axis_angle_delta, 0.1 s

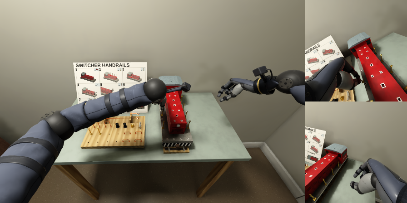R 580 -321 1013, 8 50 -86, 100 0 9, 4, tips 15 32 125, 16 60 125, 6 43 74, -10 40 66, -21 39 59. L 571 -56 961, 6 -17 -98, -100 -7 -5, 0, tips 15 -38 125, 17 -50 125, 7 -44 67, -10 -42 59, -22 -40 53. Base. Camera 135 -2 1375, 76 -2 -65, -2 -100 0

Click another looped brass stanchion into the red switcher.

right position: 0.0 0.0 0.0; thumb: 0.0 0.0 -0.1; index: 0.0 0.0 0.0; middle: 0.0 0.0 -0.1; ring: 0.0 0.0 0.0; little: 0.0 0.0 0.0
left position: -0.1 0.0 -0.9; rotation: -0.43 -0.75 -0.50 0.1; gripper: 0.0; thumb: 0.2 -0.8 -0.2; index: 0.0 0.3 -0.1; middle: 0.0 0.0 0.0; ring: 0.0 0.1 0.0; little: 0.0 0.0 0.0
base: 0.0 0.0 0.0
